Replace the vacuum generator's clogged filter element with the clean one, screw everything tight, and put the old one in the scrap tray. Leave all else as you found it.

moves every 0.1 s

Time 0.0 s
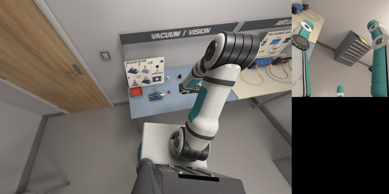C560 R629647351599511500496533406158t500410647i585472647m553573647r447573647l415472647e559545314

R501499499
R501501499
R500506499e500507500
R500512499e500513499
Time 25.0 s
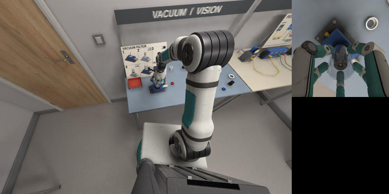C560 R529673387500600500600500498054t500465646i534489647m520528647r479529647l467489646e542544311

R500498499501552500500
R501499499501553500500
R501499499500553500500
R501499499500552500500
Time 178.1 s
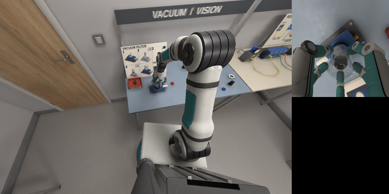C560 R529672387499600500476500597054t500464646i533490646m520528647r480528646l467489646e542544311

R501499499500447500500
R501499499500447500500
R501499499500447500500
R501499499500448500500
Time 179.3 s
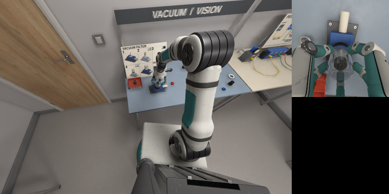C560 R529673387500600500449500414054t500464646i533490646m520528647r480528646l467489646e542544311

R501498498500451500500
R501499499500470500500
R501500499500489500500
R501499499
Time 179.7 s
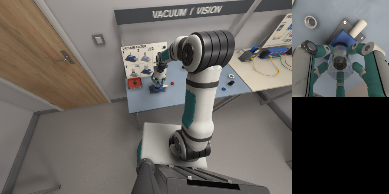C560 R529673387501600500494500400054t500464646i533490646m520528647r480528646l467489646e542544311

hold
Rt500501500i499500500m499498500r501499500
R501499499500501500500t500504500i496501500m497496500r503496500l504501500
Rm497496500
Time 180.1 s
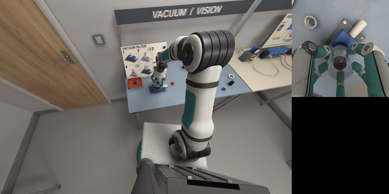C560 R529672387501600500494500400050t500467646i531490646m519526647r481527647l468489646e542544311

R501499499500502500500t500504501m497496500r503496500
Rt500504501i496501501m499499500r499500500l499500501
R501499499500503500500t500501500i499500500m498498499r501498499l501501500
R501500499500506500500t500507497i490504496m492489495r507489495l512504496
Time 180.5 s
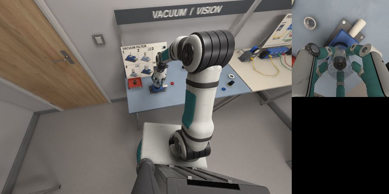C560 R529672387501600500490500401047t500469647i529490647m519525647r481526647l468490647e542544311

R500500499500516501500t500514493i481507490m486481489r514481490l522507490
R500499499501528500500t500519490i475509485m482477484r517476485l527508485
R501499499501540500500t500518491i475509486l526508486
R501499499500548500500i476509487m483478485r515477486
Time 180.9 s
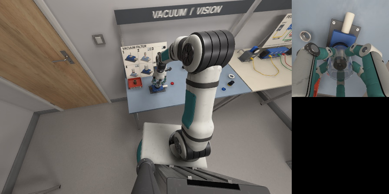C560 R529673387500600500445500416043t500470646i528490646m518524646r483525646l470490646e542544311

R501498500500552500500l525508487
R501498500500553500500
R501499500501553500500
R501499500501553500500
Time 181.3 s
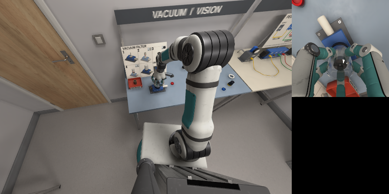C560 R529673387500600500402500480043t500470646i528490646m518524646r483525646l470490646e542544311

R501498500500553500500
R501499500500553500500
R502499500500553500500
R502498499500553500500i477510487r514477487
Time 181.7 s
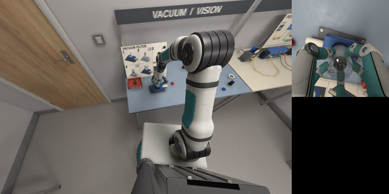C560 R529673387499600499417500555043t500470646i528490646m518524646r483525646l471490646e542544311

R502499499500553500500
R502499499500553500500
R502498499500552500500
R502499499500552499500
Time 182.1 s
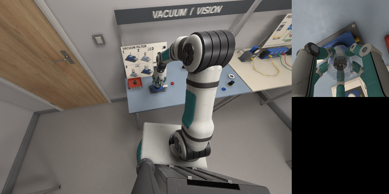C560 R529673387499600500480500598043t500470646i528490646m518524646r483525646l471490646e542544311

R502499499500553499500
R502499499500553500500
R502499499500553500500
R502499499500553500500i477511487m482479486r513477486
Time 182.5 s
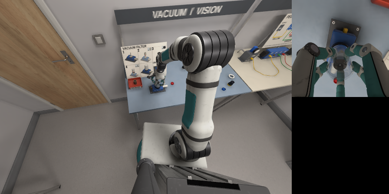C560 R529673387500600500556500583043t500470646i528490646m518523646r483524646l471490646e542544311

R502499499500553500500
R502499498500553500500
R502499498500553500500
R502499498500552500500
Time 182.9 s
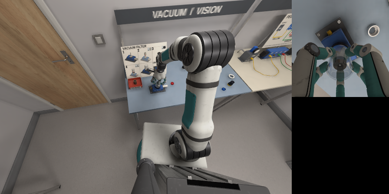C560 R529673387500600500598500518043t500470646i528491646m517524646r482524646l471490646e542544310

R502499498500552500500
R501499498500553500500
R501499498500553500500
R501499498500553500500
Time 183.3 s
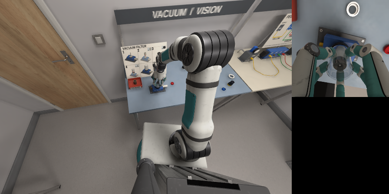C560 R529673387500600500582500443043t500470646i528491646m517524646r482524646l470489646e542544311

R501499498500553500500
R501499499500549500500
R501499499500531500500
hold
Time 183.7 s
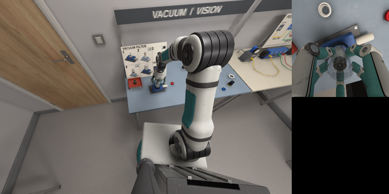C560 R529673387500600500539500408043t500470646i528491646m517524646r482524646l470489646e542544311

hold
Rm484478486r515478487l525510487
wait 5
Rt500509496i488505494m492488494r508488494l513505494
Rt500499500i499500500m500499500r500499500l501500500
R500499499500499500500i501500500m500501500r500501500l499500500
R500500499500498500500
R501500499500497500500t500500499m500500499r500500499
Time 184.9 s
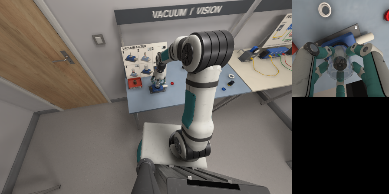C560 R529673388501600500540499408047t500469646i530491646m518526647r481526647l469489646e542544311

R501500499501494500500t500499500i501500500m500500499r499500500l499500500
R501500499501483500500t500497500i502499500m502501500r498502500l497499500
R501499499500471500500m502501500
R501499499500460500500m502501500l499500500
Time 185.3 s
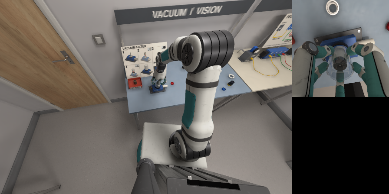C560 R529673388501600500561500421051t500466646i531490646m519527646r480527646l467488646e542544311

R501499499500453501500i502499500m502502500
R501499499500449501500r500501500
R501499499500448500500t500499500
R501499499500448500500
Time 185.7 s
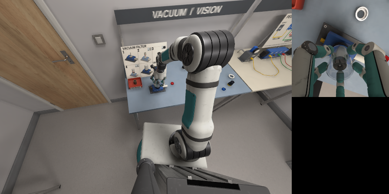C560 R529673388500600500599500483054t500465646i533489646m521529646r479528647l467489646e542544311

R501499499500448500500
R501499499500448500500i501500500
R501499498500448500500
R501499499500448500500
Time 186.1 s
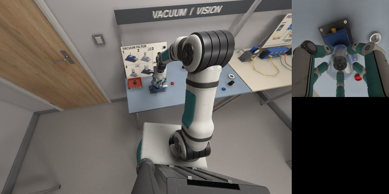C560 R529673387500600500582500557055t500465646i534489646m521529646r479528647l467489646e542544311

R501499499500449500500
R501499499500449500500
R500499499500448500500
R500499499500448500500
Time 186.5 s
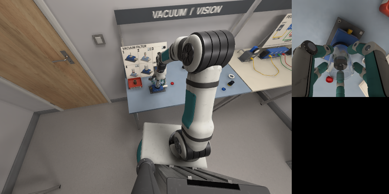C560 R529673387500600500519500598055t500465646i534489646m521529646r479528647l467489646e542544311

R501499499499448500500
R501499499500448500500
R501499499500448500500
R501498499500448500500
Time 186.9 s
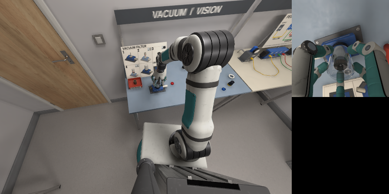C560 R529673387500600500444500583055t500465646i534489646m521529646r479528647l467489646e542544311

R501499499500448500500
R501499499500448500500
R501499499500448500500
R501499499500448500500
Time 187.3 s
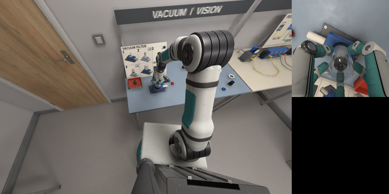C560 R529673387500600500402500520055t500465646i534489646m521529646r479528647l467489646e542544311

R501499499500448500500
R500499499500448500500
R500499499500449500500
R501499499500449500500
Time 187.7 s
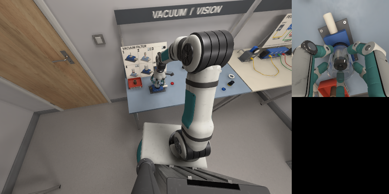C560 R529673387501600500416500446055t500465646i534489646m521529646r479528647l467489646e542544311

R501499499500448500500
R501499499500448500500
R501499499500452501500
R501499499500470501500
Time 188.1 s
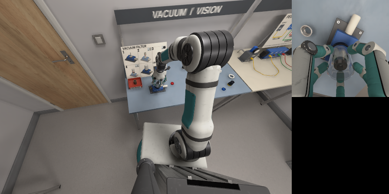C560 R529673387500600500476500403055t500465646i534489646m521529646r479528647l467489646e542544311

R501499499500489500500
hold
hold
Rt500502500i498500500m498497500r502497500l502501500
R501499499500501500500t500504500i496501500m497496500r503496500l504502500
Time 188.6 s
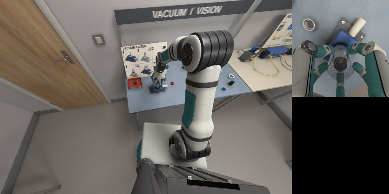C560 R529673387501600500486500401054t500465646i534489646m521528646r480528647l467489646e542544311

R501499499500502500500
Rt500504500i496501500m497496500r503496500l504502500
R501499499501503500500t500504500i496501500m499500500r500500499l499500500
R501499499501506500500t500499500i500500501m499499499r501499499l501500499
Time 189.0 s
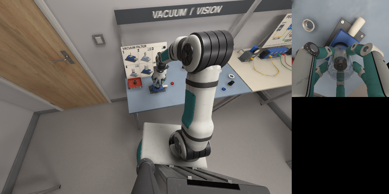C560 R529673388501600500483500402047t500469646i530490647m519526647r482526647l469490647e542544311

R501499499500516500500t500506497i491503496m493491495r507490495l511503495
R501499499500528500500t500513494i481507490m487482490r513481490l521506490
R501499499500541500500t500519492i474509486m483478486r516476486l527509487
R501498499500549500500t500517492i476509487
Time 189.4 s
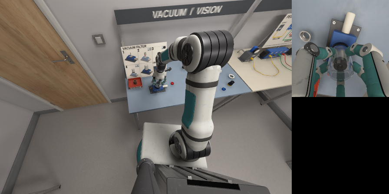C560 R529673387501600500446500416044t500470646i528490646m518524646r483525646l471490645e542544311

R501498499500553500500
R501498499500554500500
R501498499500554500500i476510487
R501498499500554500500
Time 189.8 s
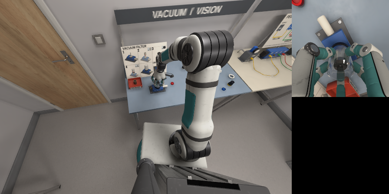C560 R529673387500600499402500480043t500471645i528490646m518524646r483525646l472491646e542544311

R501498499500554500500
R501498499500553500500
R501498499500553500500
R501498499500554500500
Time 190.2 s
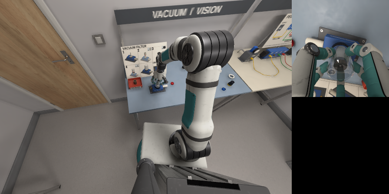C560 R529673387500600499417500556043t500471645i528490646m518524646r483525646l472491646e542544311

R501498499500554500500
R501498499500554500500
R501498499500554500500i476511487r514476486l524509487
R501498499500554500500
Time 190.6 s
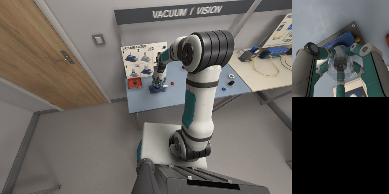C560 R529673387500600500483500599043t500471645i528490646m518524646r483525646l472491646e542544311

R501498499500553500500
R501498499500553500500
R501498499500553500500
R502498499500550500500
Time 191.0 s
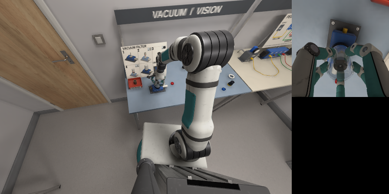C560 R529673387500600500559500581043t500471645i528490646m518524646r483525646l471490646e542544311

R502498499501532500500
R501498499501512500500
R501498499500502500500
hold
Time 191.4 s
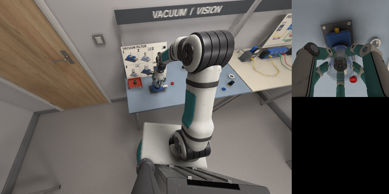C560 R529673387500600500579500561043t500471645i528490646m518524646r483525646l471490646e542544311

Rt500519490i474512484m482477484r515474484l527510484
R502498499500504500500t500523488i469514480m480473481r518470480l532512481
R502498499500509500500t500523487i468514479m479472480r518469479l533512480
R502498499500512500500l533512479
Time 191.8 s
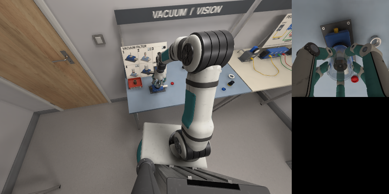C560 R529673387500600500583500556043t500471645i528490646m518524646r483524646l472490646e542544311

R501498499500512500500
R501498499501512500500
R502498499501512500500
R502498499500512500500
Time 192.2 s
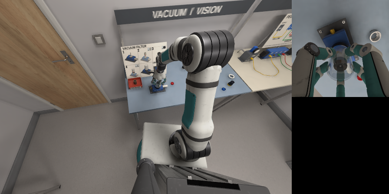C560 R529674387500600501591500541043t500471645i528490646m518524646r483524646l472491646e542544311

R502498499500513500500
R502498499500513500500
R501498499500512500500
R501498499500512500500i469516479
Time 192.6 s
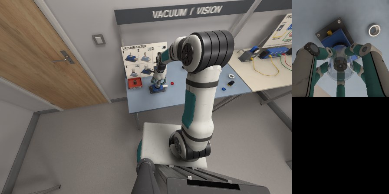C560 R529674387500600500597500525043t500471645i528490646m518523646r484525646l472491646e542544311

R502498499500512500500
R502498499500510500500
R502498499500507500500
R502498499500506500500i469518479m476474480r515467479l533509480
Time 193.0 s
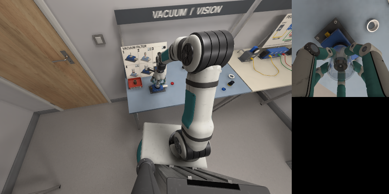C560 R529674387500600500599500513043t500471645i528489646m520523646r485526646l472493646e542544311

R502498500500506500500
R502498500500506500500
R501499499500499500500i470520478m474475479r512466479l533506480
hold
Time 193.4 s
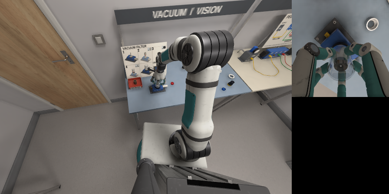C560 R529674387500600500599500511043t500471645i528488646m520522646r486526646l472493645e542544311

Ri470521478r512465479
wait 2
R501499499500503500500t500517492i476515486m482481487r510474486l525504488
R501499499500504500500t500505498i493505497m494494497r503492497l508501497
Rt500499500i500500501m500500501r499500500l500500501
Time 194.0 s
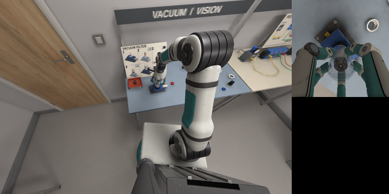C560 R529674387501600500599499512044t500471645i529488646m520523646r485526646l472492646e542544311

R501499499500504500500i500501500m500501500r499500500l499500500
Rt500500499i500501500r499500500
R501499499500503500500t500500499i500501499m499501499l500499499
Rt500497499i503500499m501503499r498501499l498498499
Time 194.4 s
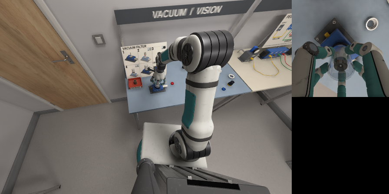C560 R529673387501600500600499508048t500468645i530487646m522524646r484528646l469492646e542544311

R501498499t500492501i508500500m503508500r493506500l492496500
R501491499t500487501i513499500m505511500r489509500l488494500
R501482499t500486502i513498501m506511501r489510501l487495501
R501471498500499500500t500487500i512497500m506510500r491509500l488495500
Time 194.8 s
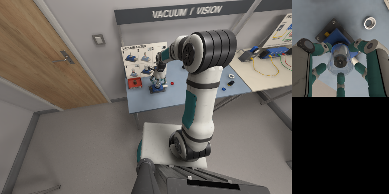C560 R529670387501600500600499507070t500456646i541486646m526534646r475535646l459487646e542543309

R501463496501497501500t500489500i511497500m506510500r493509500l489496500
R503459485503497501500t500489500i511497500m507510500r493509500l489496500
R506460472506499501500t500493500
R507464462509499502500
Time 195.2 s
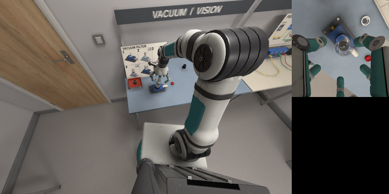C560 R530654381499600505599500510096t500443646i553483647m533545646r467545647l447483646e545535294

R508469458510500502500t500499500i502499500
R508473459510500502500
R507476462509500502500
R506479467508500501500
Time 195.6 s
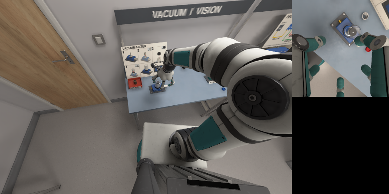C560 R532641365496598521599502511099t500442646i555482647m534546646r466547647l445482646e549528266

R506483473506500501500
R505487480504500501500
R504491486503500501500
R502495493
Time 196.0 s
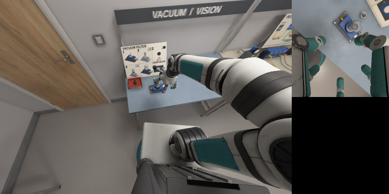C560 R534636356495596529599502511099t500442646i555482647m534546646r466547647l445482646e552529249

hold
R501499500
hold
hold
